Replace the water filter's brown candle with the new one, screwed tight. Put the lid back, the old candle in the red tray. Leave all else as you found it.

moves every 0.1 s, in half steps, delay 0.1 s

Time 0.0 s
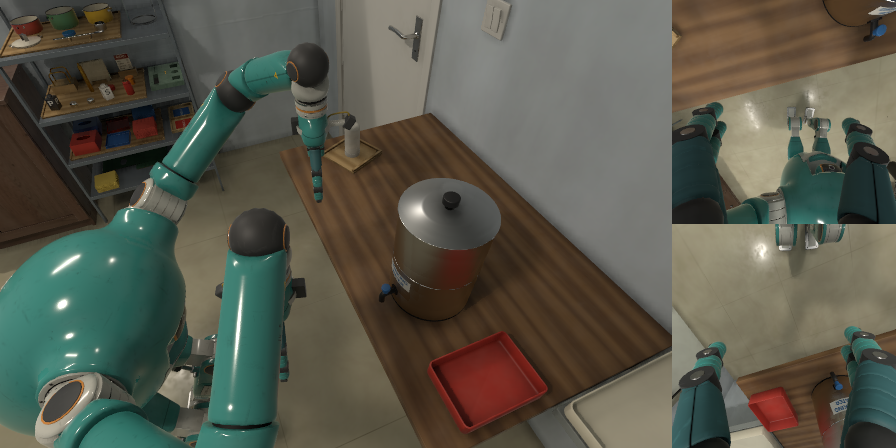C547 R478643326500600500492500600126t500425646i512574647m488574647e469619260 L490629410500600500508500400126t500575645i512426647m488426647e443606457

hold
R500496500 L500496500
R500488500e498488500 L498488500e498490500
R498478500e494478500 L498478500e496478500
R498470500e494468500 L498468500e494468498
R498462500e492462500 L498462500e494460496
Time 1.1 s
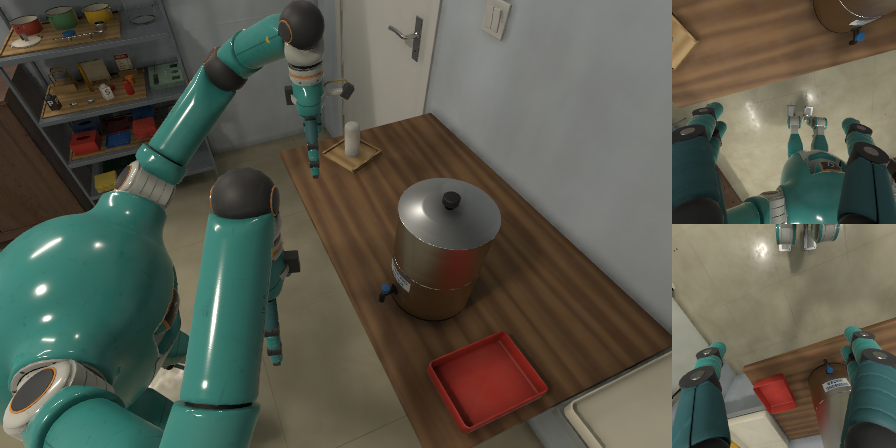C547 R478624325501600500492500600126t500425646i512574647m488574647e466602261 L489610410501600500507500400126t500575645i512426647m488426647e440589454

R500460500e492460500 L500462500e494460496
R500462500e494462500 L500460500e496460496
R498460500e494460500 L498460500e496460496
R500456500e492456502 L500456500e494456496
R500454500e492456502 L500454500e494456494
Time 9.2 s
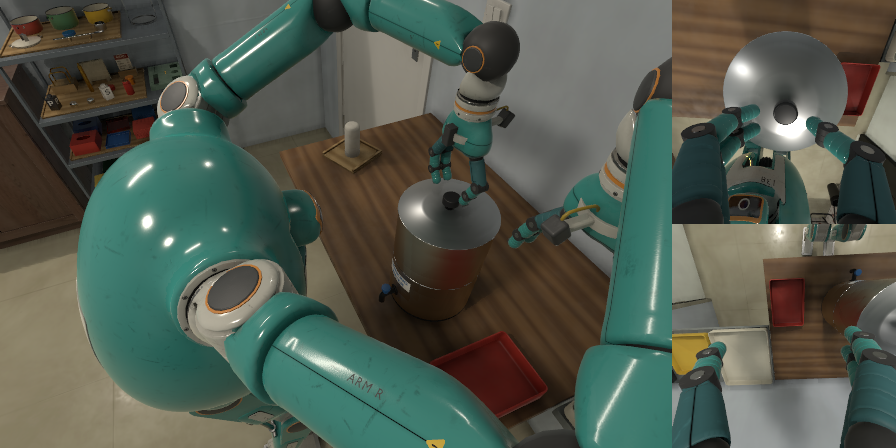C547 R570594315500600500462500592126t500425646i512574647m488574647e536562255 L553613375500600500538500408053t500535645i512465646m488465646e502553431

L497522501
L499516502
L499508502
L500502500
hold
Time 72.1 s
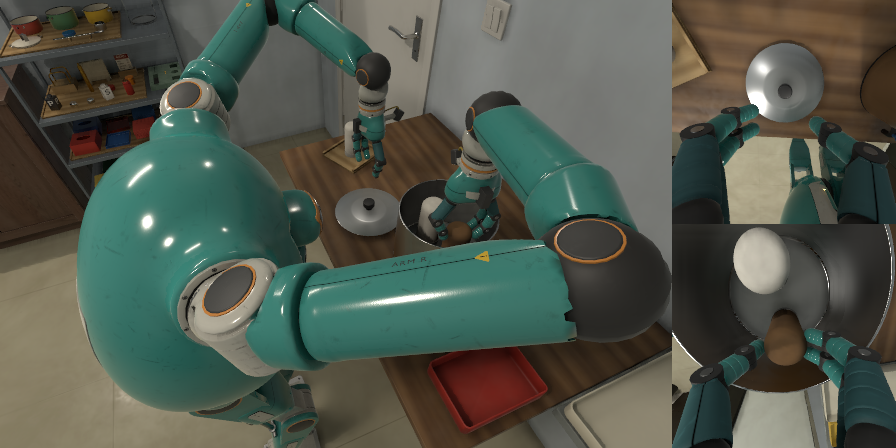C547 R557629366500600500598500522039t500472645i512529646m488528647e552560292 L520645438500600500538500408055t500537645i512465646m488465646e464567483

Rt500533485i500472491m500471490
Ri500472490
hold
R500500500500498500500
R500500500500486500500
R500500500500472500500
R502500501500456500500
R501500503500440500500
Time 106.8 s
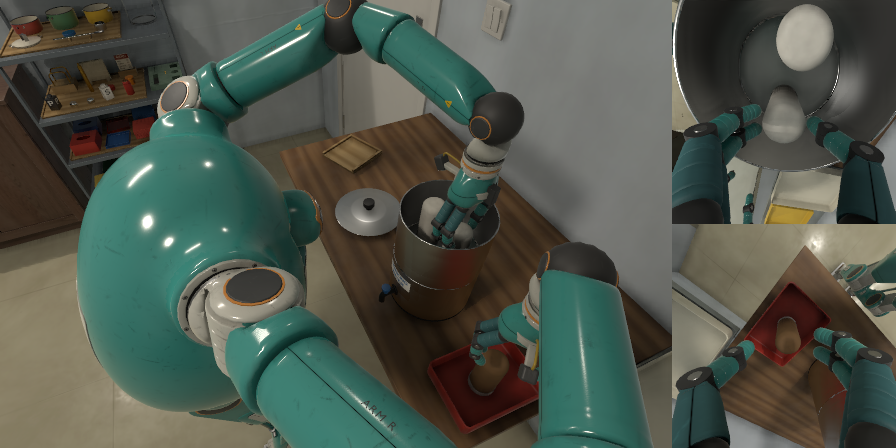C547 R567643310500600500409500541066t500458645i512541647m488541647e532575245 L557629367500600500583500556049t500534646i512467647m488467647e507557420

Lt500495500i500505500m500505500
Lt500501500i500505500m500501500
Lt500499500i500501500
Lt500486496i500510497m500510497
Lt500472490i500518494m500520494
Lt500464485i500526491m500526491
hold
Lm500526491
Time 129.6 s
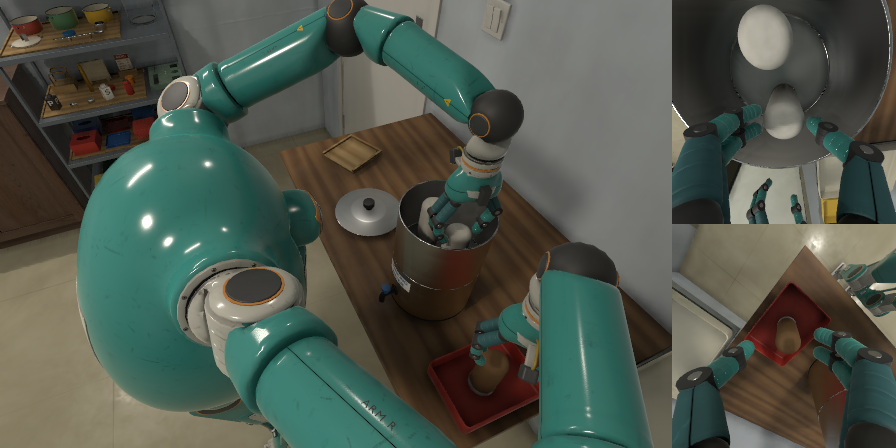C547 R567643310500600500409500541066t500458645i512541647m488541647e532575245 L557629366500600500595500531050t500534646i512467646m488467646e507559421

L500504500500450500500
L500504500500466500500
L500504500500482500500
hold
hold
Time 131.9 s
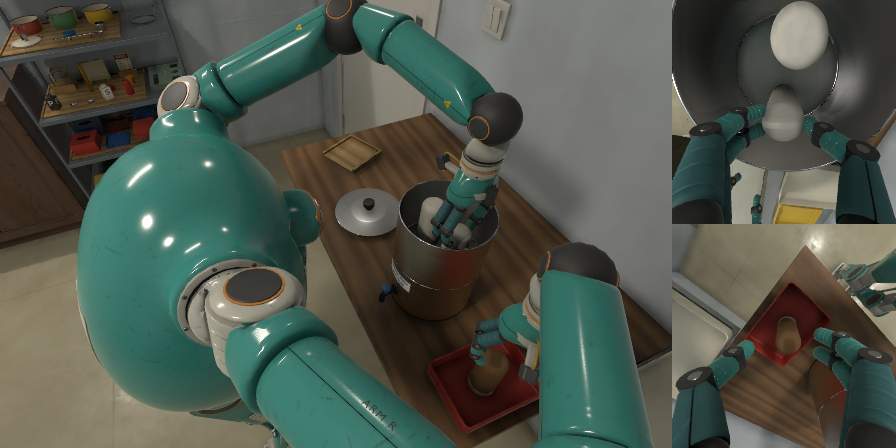C547 R567643310500600500409500541066t500458645i512541647m488541647e532575245 L557630366500600500590500544038t500528645i512473646m488473646e507559421

L498500499500566500500
L500500500500578500500
L500500500500584500500
L498500499500584500500
L498500499500584500500e503508503
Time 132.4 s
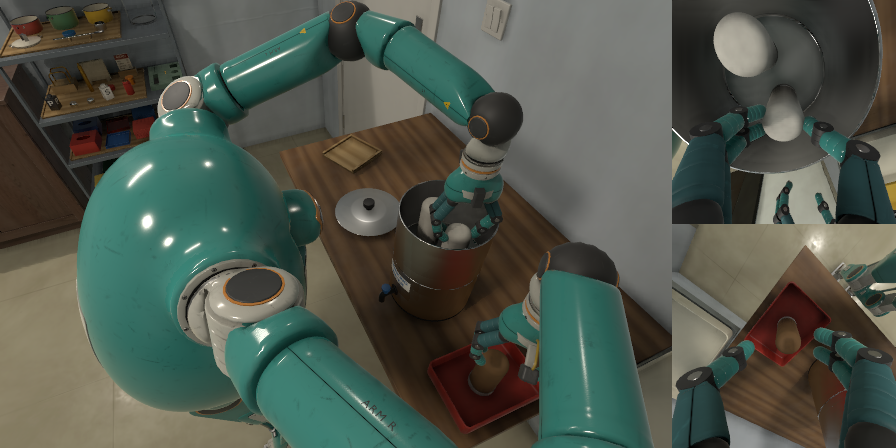C547 R567643310500600500409500541066t500458645i512541647m488541647e532575245 L557630366500600500597500477038t500528645i512473646m488473646e509563423

L500500500500584500500
L500500500500586500500
L499500502500586500500
L500500500500584500500
L500498500500584500500
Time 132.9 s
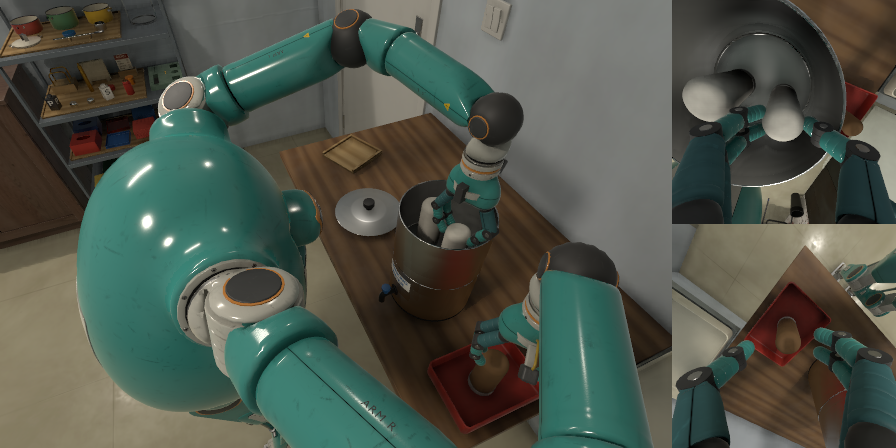C547 R567643310500600500409500541066t500458645i512541647m488541647e532575245 L557630366500600500550500414038t500528645i512473646m488473646e510567424

L500500500500584500500
L499500502500584500500
L501500503500584500500
L501500503500584500500
L501500503500584500500
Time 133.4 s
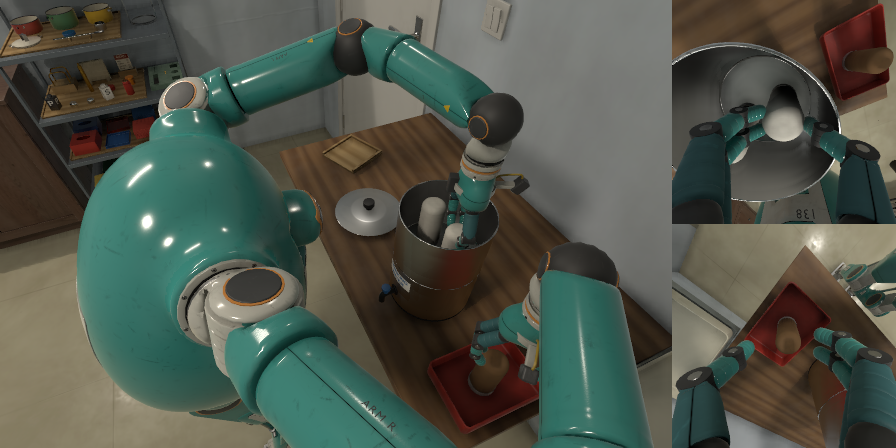C547 R567643310500600500409500541066t500458645i512541647m488541647e532575245 L557630366500600500473500404038t500528645i512473646m488473646e511571425

L501500503500584500500
L501500503500584500500
L499498502500582500500
L499498502500572500500
L500500500500560500500e499500502
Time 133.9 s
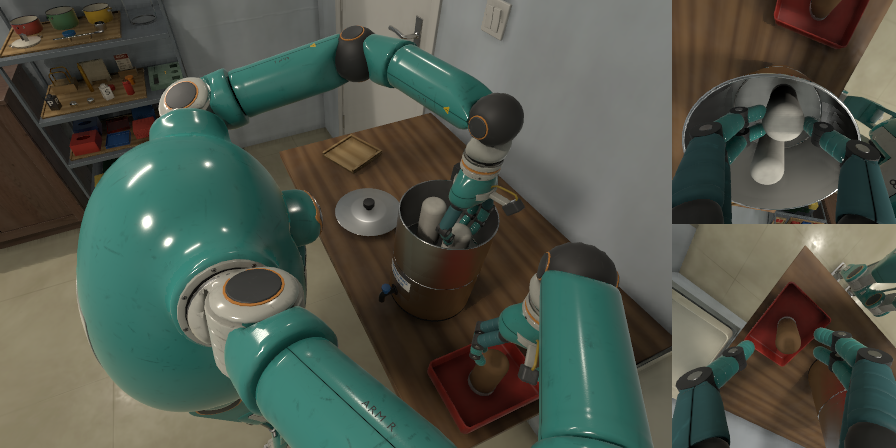C547 R567643310500600500409500541066t500458645i512541647m488541647e532575245 L557630366500600500413500451038t500528645i512473646m488473646e512574426

L502500501500546500500
L502498501500532500500
L502500501500516500500
hold
hold
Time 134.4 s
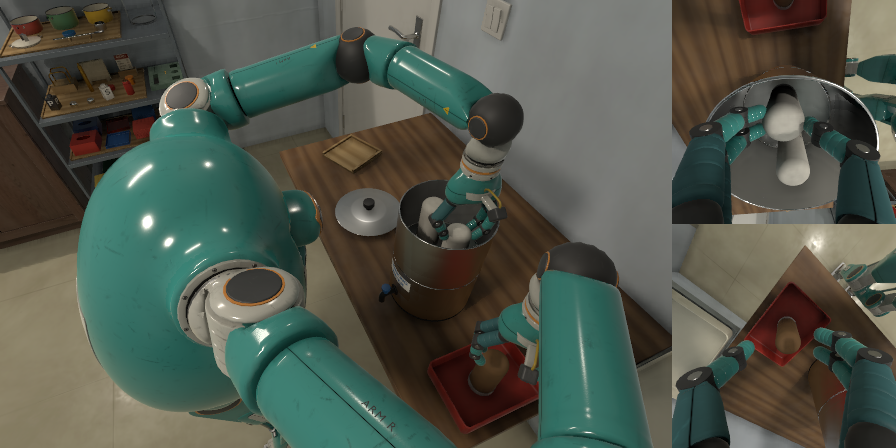C547 R567643310500600500409500541066t500458645i512541647m488541647e532575245 L557630366500600500402500481038t500528645i512473646m488473646e512574425

L502498501500500500500t500475491i500520494m500520494
Lt500491498i500507499m500507499
Lt500501500i500499500m500499500
Lt500502500i500498500m500498500
L500500500t500502500i500497500m500497500
Li500498500m500498500
L500500500500498500500t500502500i500497500m500497500
L500498500500486500500i500498500
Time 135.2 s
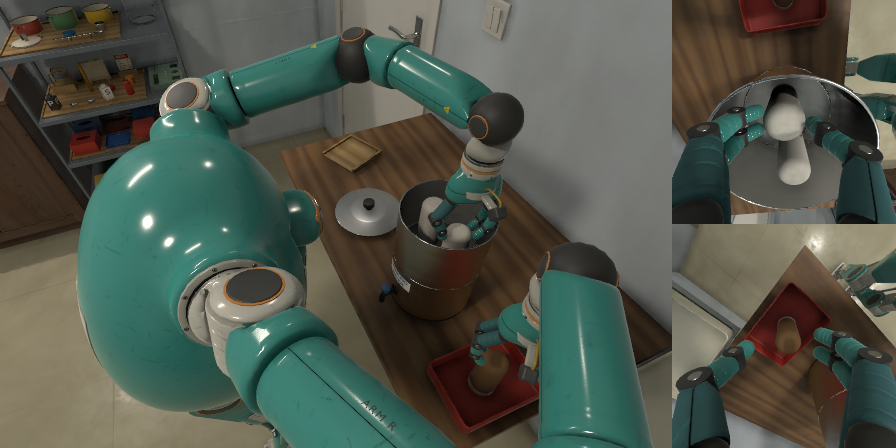C547 R567643310500600500409500541066t500458645i512541647m488541647e532575245 L557630366500600500402500480045t500532645i512470646m488470647e512573425

L500496500500472500500
L500496500500458500500i500499500
L500496500500444500500i500499500m500499500
L500496500500426500500
L500496500500412500500i500499500m500499500
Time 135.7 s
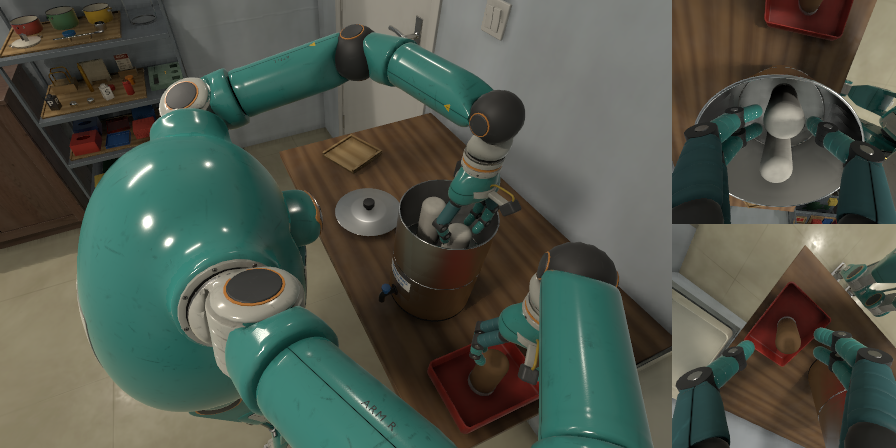C547 R567643310500600500409500541066t500458645i512541647m488541647e532575245 L557628366500600500421500438048t500533645i512468646m488468647e511572425

L500496500500408500500i500499500
L500498500500408500500
L500500500500408500500
L500500500500408500500e495480496
L500500500500406500500
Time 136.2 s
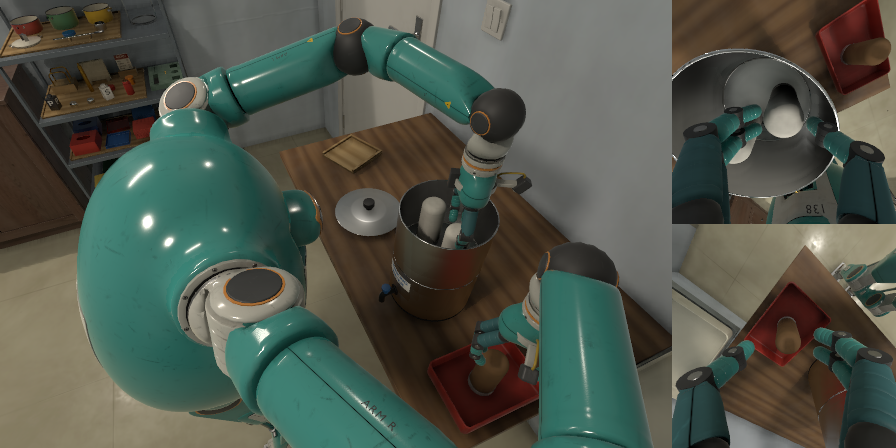C547 R567643310500600500409500541066t500458645i512541647m488541647e532575245 L557628366500600500488500401049t500533645i512468646m488467647e511569425

L500500500500406500500
L500500500500408500500
L502502501500408500500
L500500500500408500500
L500500500500408500500t500501500
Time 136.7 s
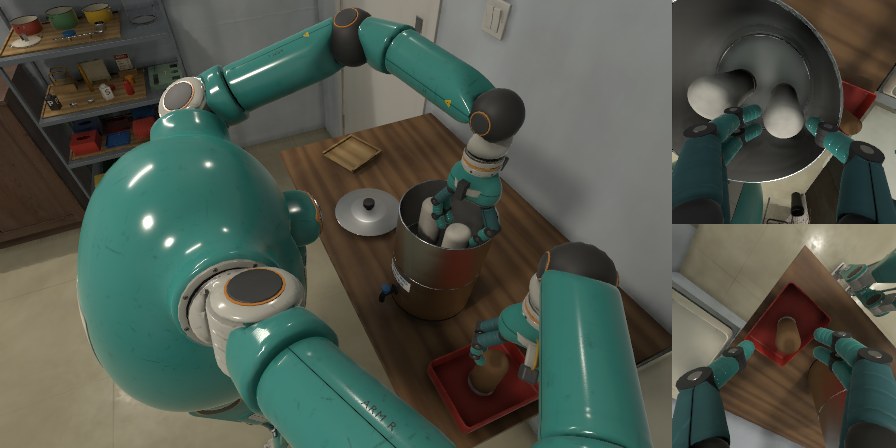C547 R567643310500600500409500541066t500458645i512541647m488541647e532575245 L557628366500600500576500435049t500533645i512467646m488467647e509564424

L498502499500406500500
L500502500502406501500
L500502500500408500500
L498504499500410500500e491478490
L498502499500420500500
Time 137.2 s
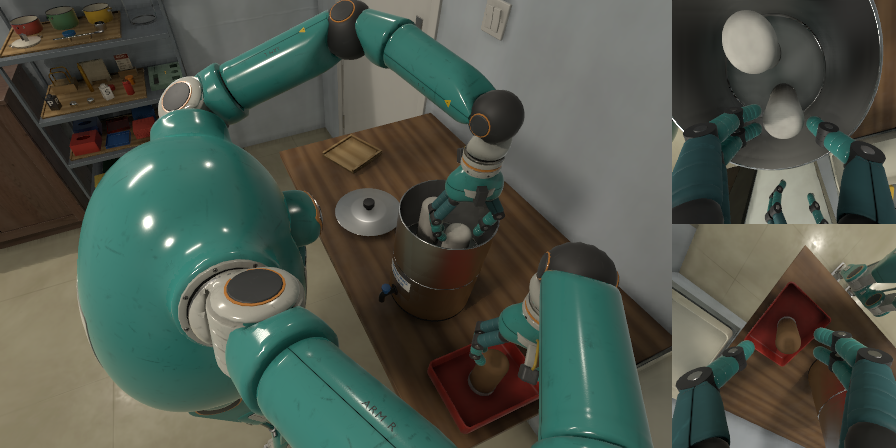C547 R567643310500600500409500541066t500458645i512541647m488541647e532575245 L557629367500600500599500517050t500534645i512467646m488467647e507559421

L498502499500434500500
L499506502500450500500
L500506500500466500500
L500502500500482500500
L500500500
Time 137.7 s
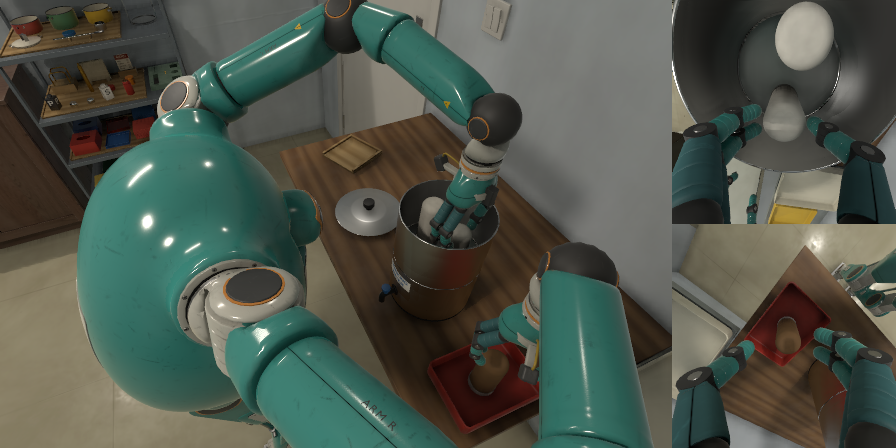C547 R567643310500600500409500541066t500458645i512541647m488541647e532575245 L557630366500600500583500555050t500534645i512467646m488467647e507557420

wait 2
Lt500496500i500504500m500504500
Li500505500m500505500
Lt500496500
Lt500501500i500505500m500505500
Li500505500m500501500
Lt500493499i500504499m500504499
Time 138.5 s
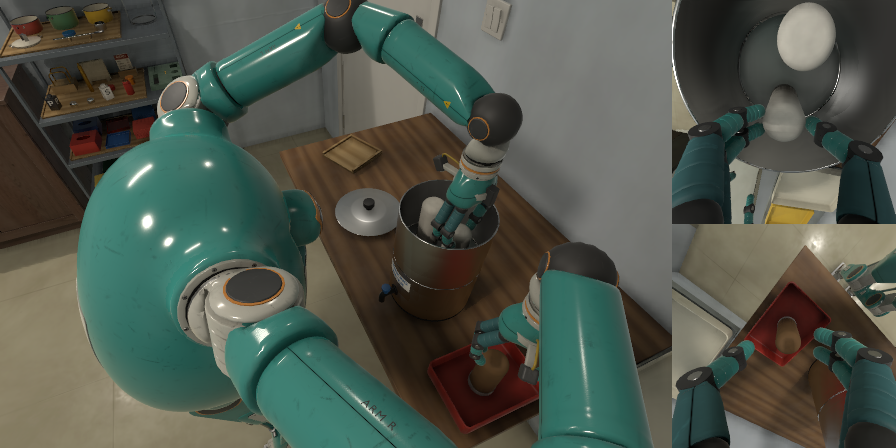C547 R567643310500600500409500541066t500458645i512541647m488541647e532575245 L557630366500600500583500556044t500533645i512473647m488472647e507557420

Lt500479494i500513496m500513496
Lt500467488i500521493m500523493
Lt500466486i500525491m500525491
Lt500467486i500526491m500526491
Lt500467486m500527491
hold
Lm500526491
L500502500500502500500
L500502500500510500500
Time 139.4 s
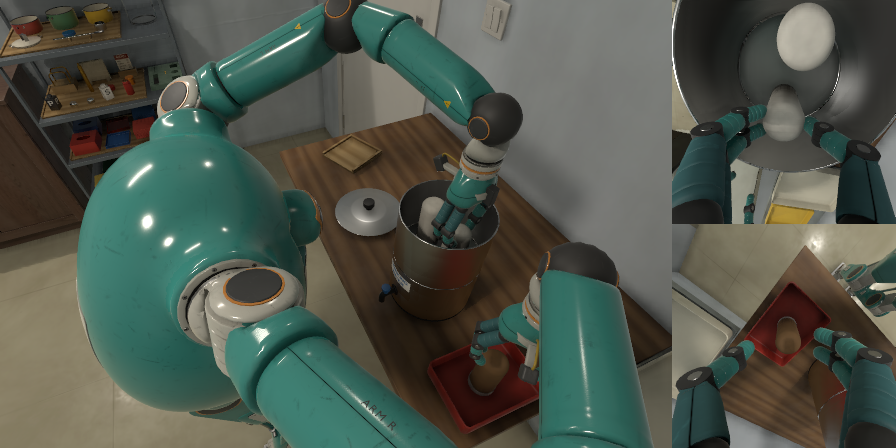C547 R567643310500600500409500541066t500458645i512541647m488541647e532575245 L557630367500600500583500555038t500529645i512474646m488474646e507557420

L500502500500520500500
L500502500500534500500
L500502500500546500500
L501502498500558500500
L501502498500568500500
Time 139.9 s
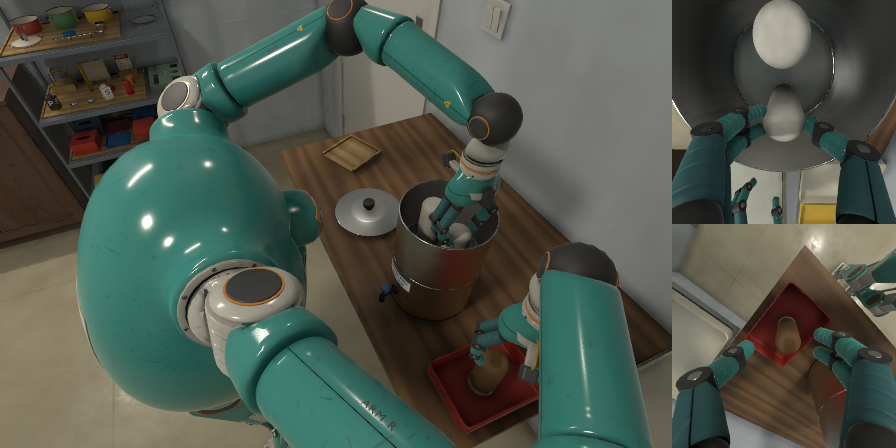C547 R567643310500600500409500541066t500458645i512541647m488541647e532575245 L557630367500600500597500523038t500529645i512474646m488474646e507560421

L500502500500572500500
L500502500500572500500
L503502499500564500500
L503502499500552500500
L503502499501538498500
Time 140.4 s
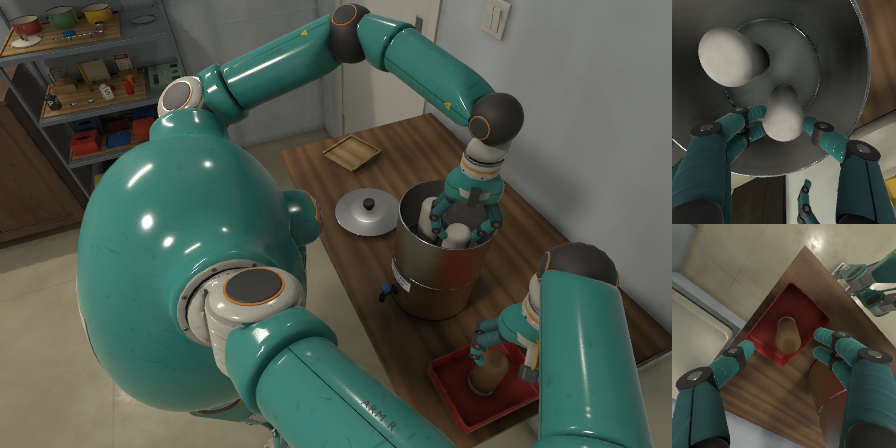C547 R567643310500600500409500541066t500458645i512541647m488541647e532575245 L557630367500600500593500463038t500529645i512474646m488474646e509563423

L503502499501528498500
L503502499500516500500
hold
hold
L501502498498506499500
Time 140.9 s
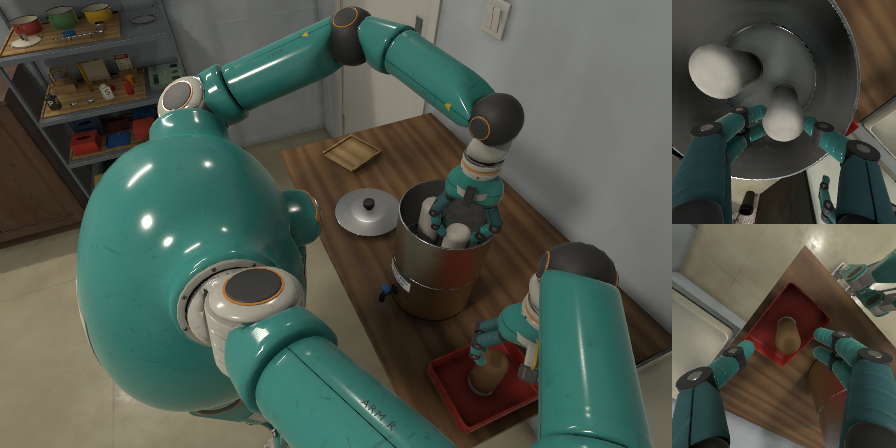C547 R567643310500600500409500541066t500458645i512541647m488541647e532575245 L557630366500600500588501452038t500528645i512474646m488474646e509564423

L500502500498510499500
L500504500500514500500
L501504498501518498500
L501504498500518500500
L500506500500514500500
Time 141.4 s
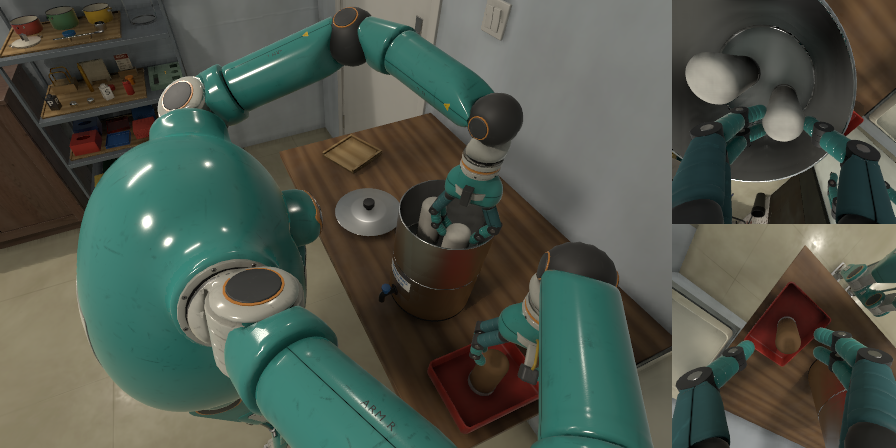C547 R567643310500600500409500541066t500458645i512541647m488541647e532575245 L557630366500600500581500442038t500528645i512474646m488474646e509565423

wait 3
L500508500
L500508500500504500500
L500512500500506500500
L500514500500508500500
L500514500500512500500
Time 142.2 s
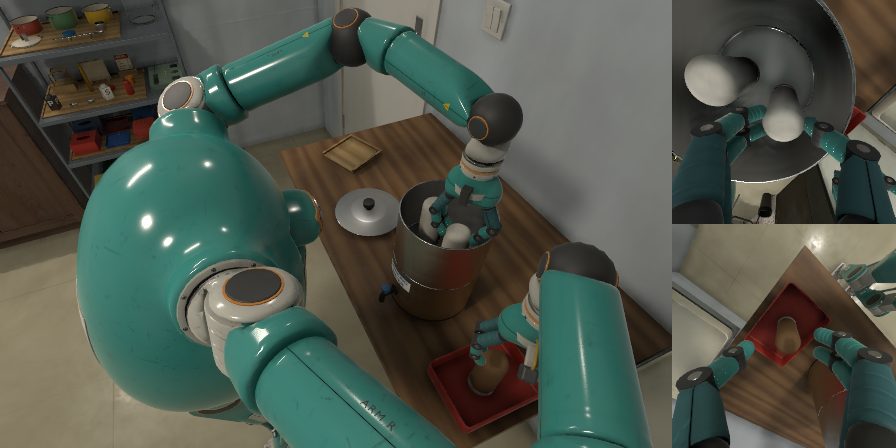C547 R567643310500600500409500541066t500458645i512541647m488541647e532575245 L557630366500600500580500440038t500529645i512474646m488474646e509565424

L500514500500516500500
L500514500502518501500
L502514501502518501500
L502514501500518500500
L502516501500516500500i500527490
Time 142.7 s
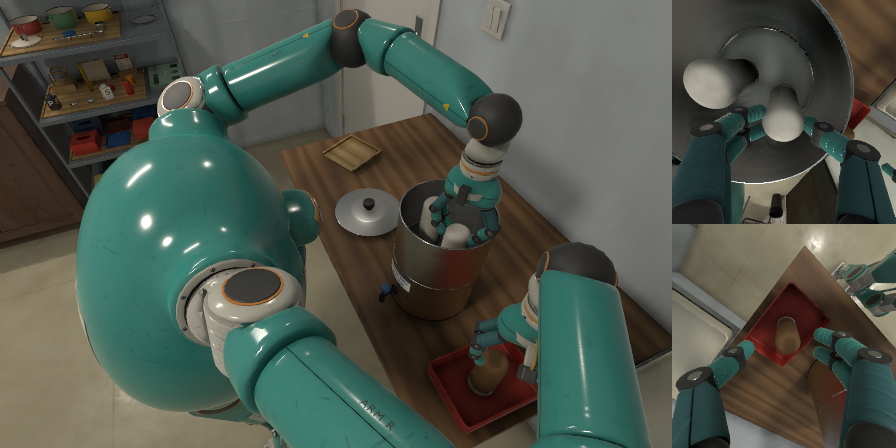C547 R567643310500600500409500541066t500458645i512541647m488541647e532575245 L557630366500600500573500432038t500528644i512473646m488474646e509565424

hold
hold
L504518501
L504520501502506501500
L504522501502504501500
L503524503502504501500t500475491i500521494m500520494
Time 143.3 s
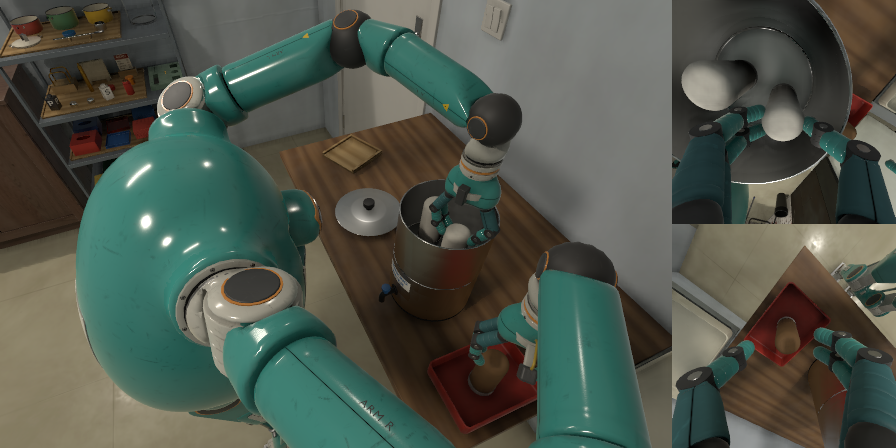C547 R567643310500600500409500541066t500458645i512541647m488541647e532575245 L557630366500600500572500431038t500528644i512473646m488473646e509566423

Lt500491498i500507499m500507499
Lt500501500i500499500m500499500
L501524503t500502500i500498500m500499500
L501522503t500502500m500499500
hold
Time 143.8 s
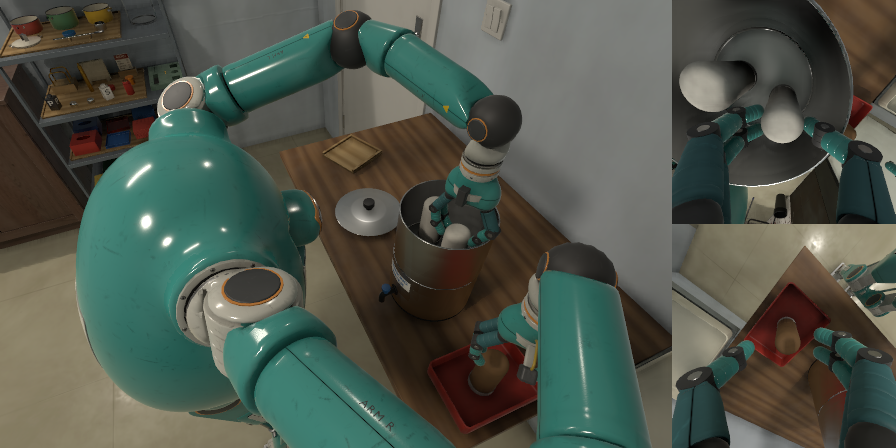C547 R567643310500600500409500541066t500458645i512541647m488541647e532575245 L557631366501600499572499430042t500529644i512470646m488470646e509566424

Lt500501501m500501500
L501518498503500503500
L501516498
hold
Lm500502500
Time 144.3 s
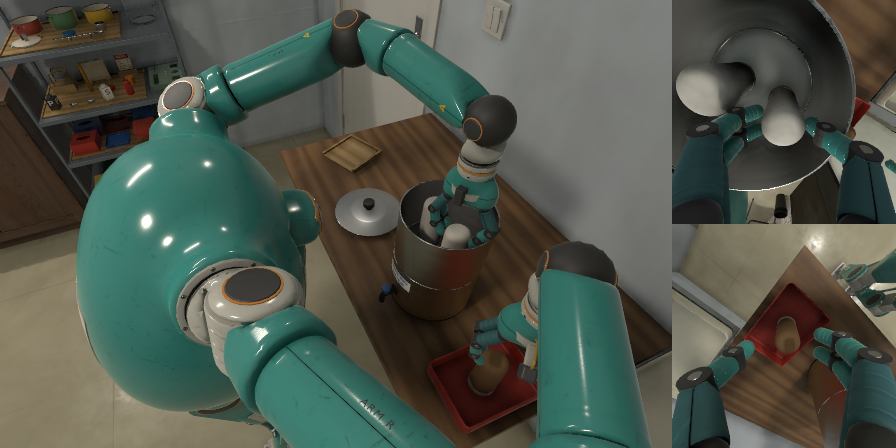C547 R567643311500600500409500541066t500458645i512541647m488541647e532575245 L557631367502600498571497430044t500531644i512470646m488470646e509566426

Lt500501500
L501508498
L503498499
L503482497
L501466496t500505500i500495500m500497499
L499454497t500505500m500496499
L497448503t500504501m500495500
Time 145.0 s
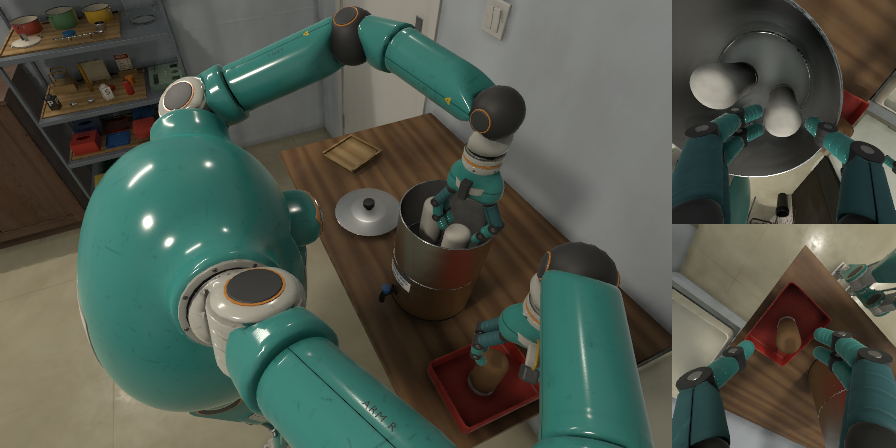C547 R567643310500600500409500541066t500458645i512541647m488541647e532575245 L557625366500600500571499430050t500535644i512467646m488468646e509563423

L491446518502502501500
L483448534500504500500
L475464551500506500500e475472551
L469480563499508502500e471476562
L467494569499508502500e474490567
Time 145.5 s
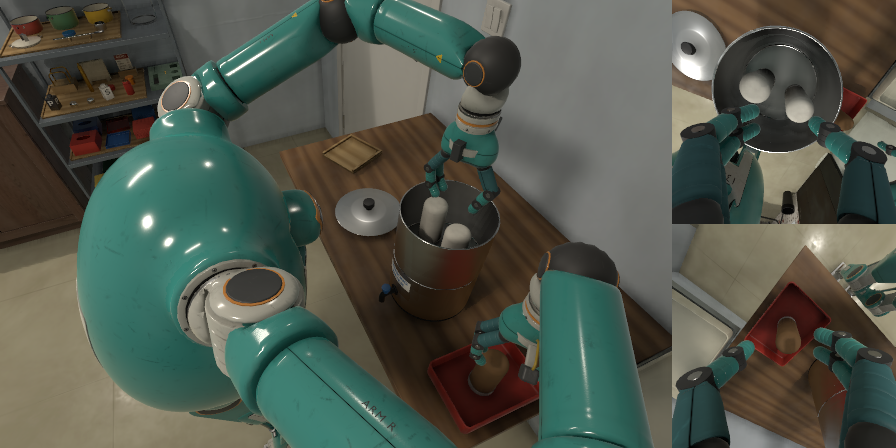C547 R567643310500600500409500541066t500458645i512541647m488541647e532575245 L552613377501600500568499427054t500536645i512465646m488465646e503556434

L467502569500506500500
L465506568502506501500
L464508565501508503500
L464508564499508502500
L467504562500508500500
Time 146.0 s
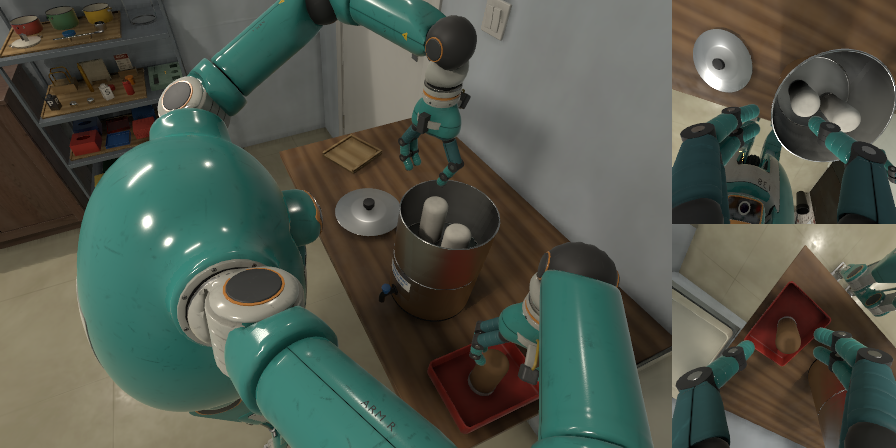C547 R567643310500600500409500541066t500458645i512541647m488541647e532575245 L542614395500600500563500422054t500536645i512465646m488465646e494556453

L469504563500508500500
L468504565501506503500
L467504567501506503500e455502548
L465504566500508500500e448502549
L465504566500508500500e449508547
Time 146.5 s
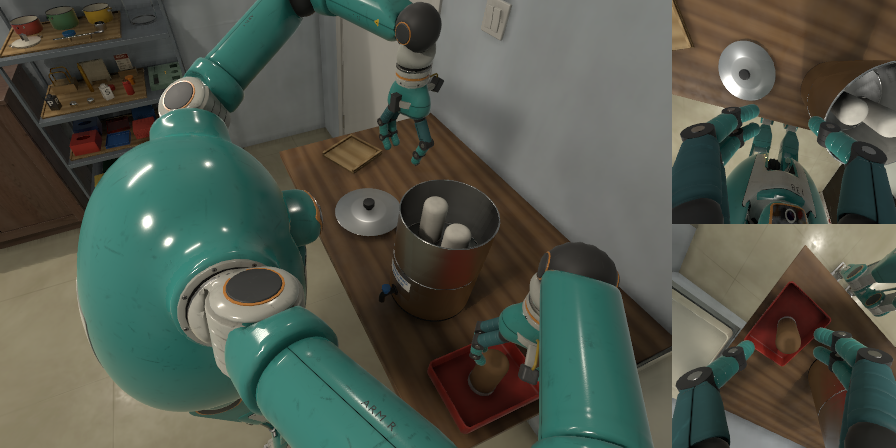C547 R567643310500600500409500541066t500458645i512541647m488541647e532575245 L533615413501600500557499418054t500536645i512465646m488465646e481557467

L467504567499506502500e448508543
L467506567499506502500
L465512566502508501500
L467526562502508501500
L471540556500506500500
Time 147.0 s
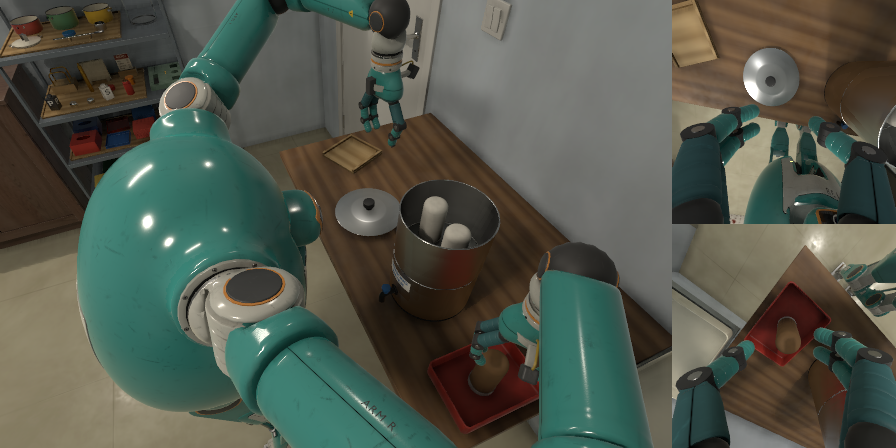C547 R567643310500600500409500541066t500458645i512541647m488541647e532575245 L524618431500600500551500414054t500536645i512465646m488465646e466561479

L481556542500506500500
L489566526500508500500
L496572511499508502500
L499574502500508500500
L500578500500508500500e511524504
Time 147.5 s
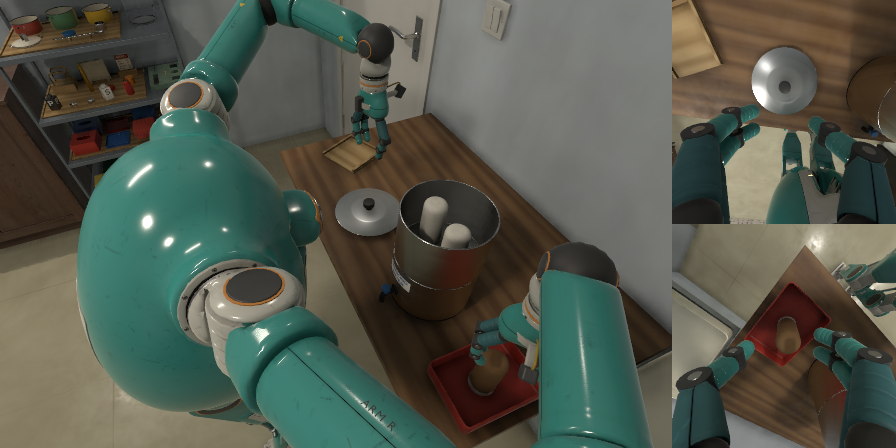C547 R567643310500600500409500541066t500458645i512541647m488541647e532575245 L521636438500600500545500411054t500536645i512465646m488465646e462569484

L497578501500506500500
L496576501500506500500
L498572499500508500500
L500572500501506498500
L502570501501504498500
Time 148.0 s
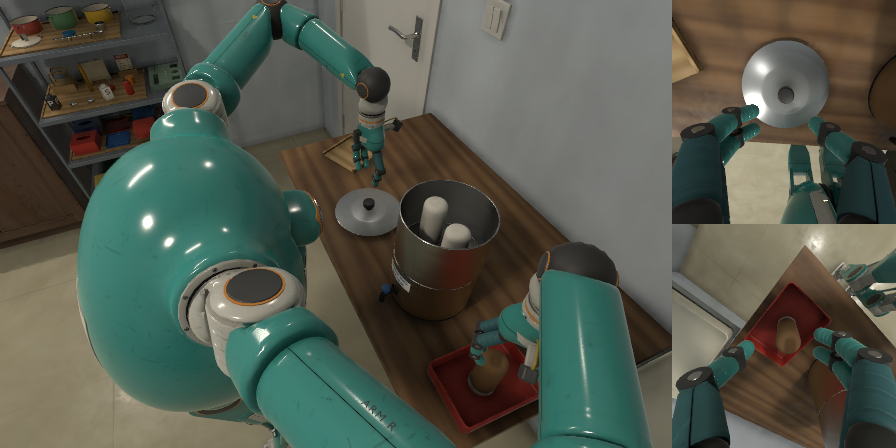C547 R567643310500600500409500541066t500458645i512541647m488541647e532575245 L520657438500600500539500408054t500536645i512465646m488465646e466578485

L501564498
L501558498
L501550498500500500500e514520497
L500540500
L502528501
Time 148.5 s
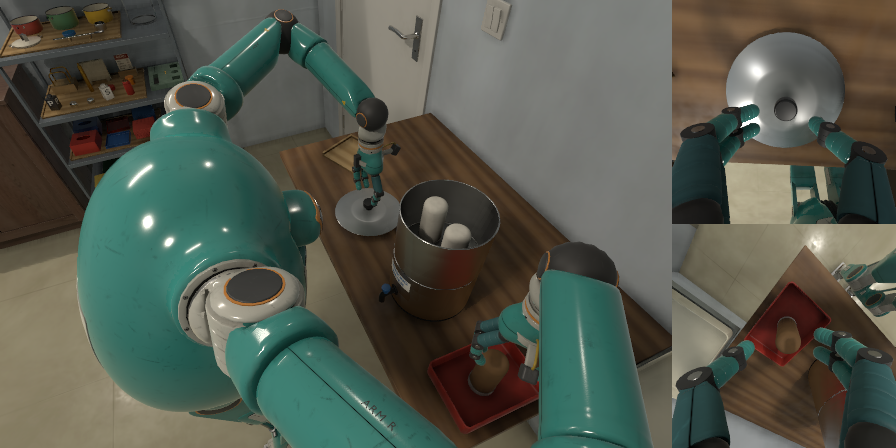C547 R567643310500600500409500541066t500458645i512541647m488541647e532575245 L520672438500600500538500408054t500536645i512465646m488465646e470585484

L500520500
L500510500
hold
hold
L501502498t500496500i500504500m500504500
L501504498t500495500
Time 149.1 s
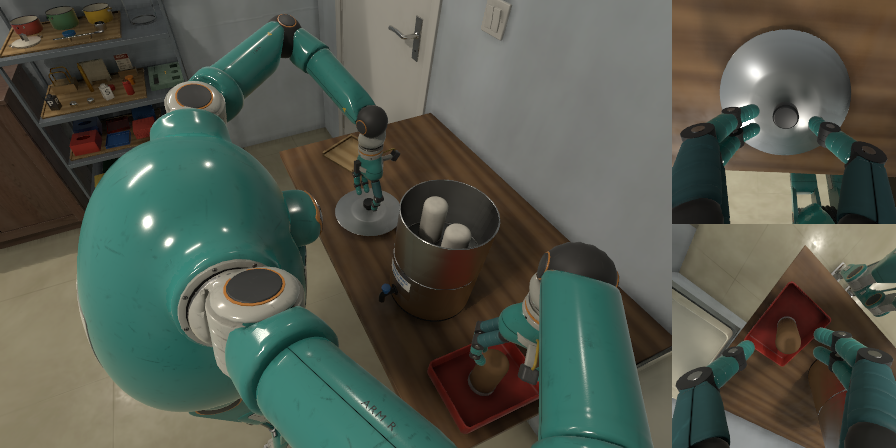C547 R567643310500600500409500541066t500458645i512541647m488541647e532575245 L521675438500600500538500408054t500536645i512465646m488465646e470586484

L501508498t500497500i500503500m500503500
L501510498t500493499i500505500m500505500
L501512498t500486497i500511498m500511498
L501512498t500501500i500500501m500500501
L501512498t500505501i500497501m500497501
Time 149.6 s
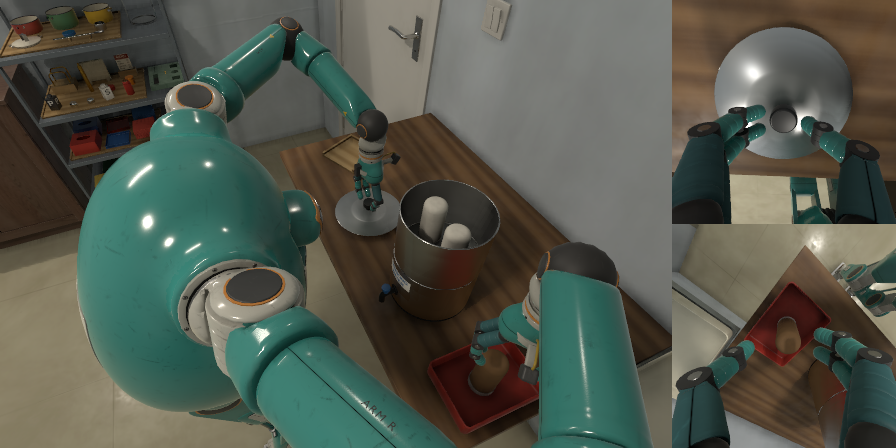C547 R567643310500600500409500541066t500458645i512541647m488541647e532575245 L521677437500600500538500408033t500524644i512475646m488475646e471588484

L501508498
L500504500
hold
L500500500t500496500i500505500m500505500
Lt500495500i500506500m500506500
Lt500495500
